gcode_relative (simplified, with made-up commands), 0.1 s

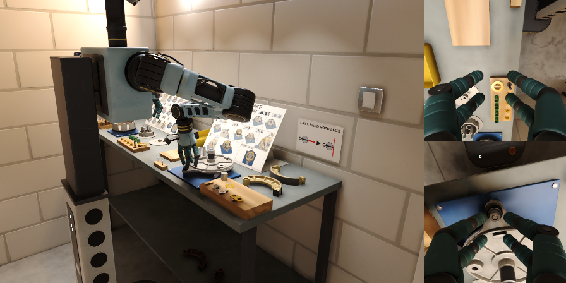R 299 -34 71, 11 -1 -99, 14 99 0, 22, tips 18 -19 131, 19 19 131, -19 19 131, -19 -20 131. L 303 335 200, 0 0 -100, -100 -3 0, 32, tips 19 24 131, 19 -24 131, -19 -24 131, -19 23 131. Base. Camera -319 -1090 527, 55 79 -29, 82 -57 0

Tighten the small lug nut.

T1 G91 G1 X-1.7 Y3.7 Z0.4 A0.0 B0.0 C12.5 S22.1
